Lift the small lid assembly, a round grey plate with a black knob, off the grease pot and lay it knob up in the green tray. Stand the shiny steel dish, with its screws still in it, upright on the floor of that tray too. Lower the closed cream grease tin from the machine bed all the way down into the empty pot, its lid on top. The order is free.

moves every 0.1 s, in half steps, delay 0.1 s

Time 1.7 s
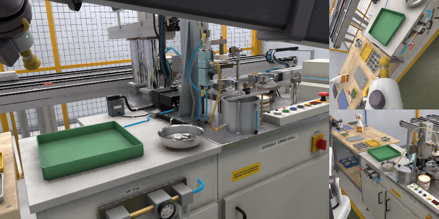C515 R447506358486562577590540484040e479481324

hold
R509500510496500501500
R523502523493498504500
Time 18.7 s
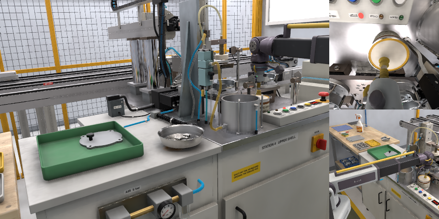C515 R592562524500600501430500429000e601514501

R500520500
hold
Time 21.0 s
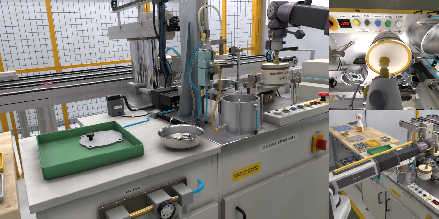C515 R607528516500600500429500430000e614485492

R453456417
R430468426
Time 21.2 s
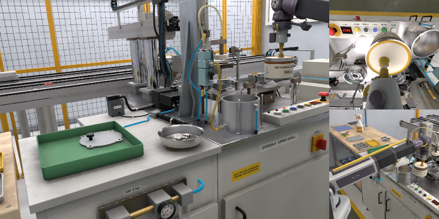C515 R605521504500600500429500430000e611479479

R414476442
R405478453
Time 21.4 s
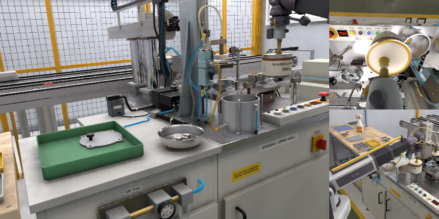C515 R599519498500600500429500430000e608478476

R397482470
R395488480
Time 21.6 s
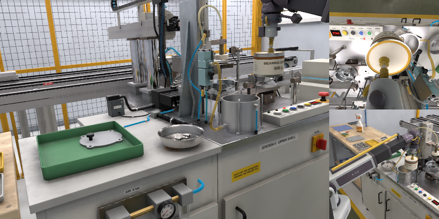C515 R586516492500600500429500430000e594475470

R409508491
R431532496
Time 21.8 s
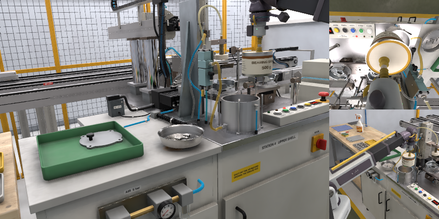C515 R578516491500600500429500430000e589475470

R456554499
R479562499
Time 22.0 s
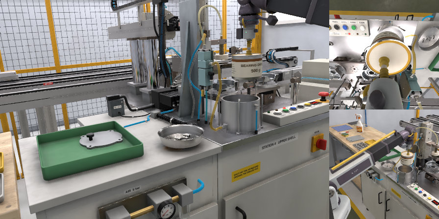C515 R570519490500600500429500430000e582478470

R494552500
R498532499
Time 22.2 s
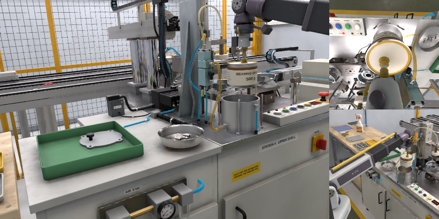C515 R567528490500600500429500430000e580486470

R500514500
hold
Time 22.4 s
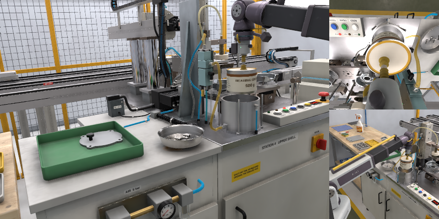C515 R567531490500600500429500430000e580488470

hold
hold
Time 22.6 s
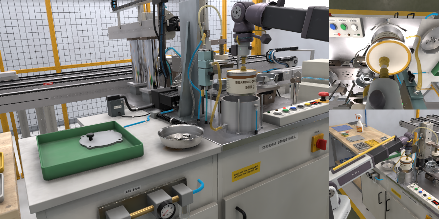C515 R567531490500600500429500430000e580488470

hold
R500512500
R500532500
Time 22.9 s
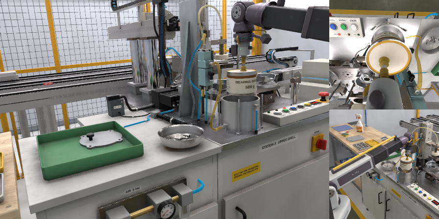C515 R567531490500600500429500430000e580488470

R500552500
R499562498
